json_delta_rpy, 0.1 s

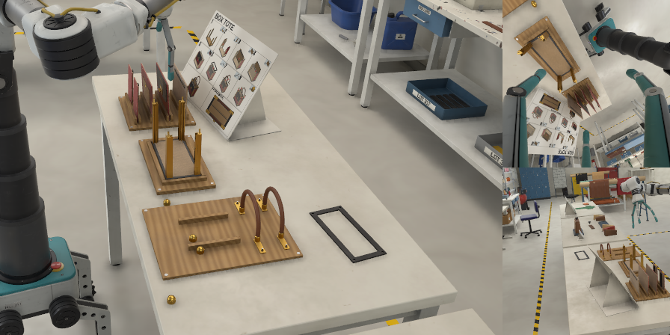R 346 -236 327, -2 43 -90, -39 83 40, 175, tips 0 -96 200, 83 48 200, -83 48 200. Base. Camera -89 -1647 909, 41 75 -53, 90 -43 8

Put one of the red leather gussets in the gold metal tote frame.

{"arm": {"position": {"x": 0.8, "y": 6.8, "z": 0.0}, "rotation": {"roll": -1.5, "pitch": -0.4, "yaw": 2.7}}}
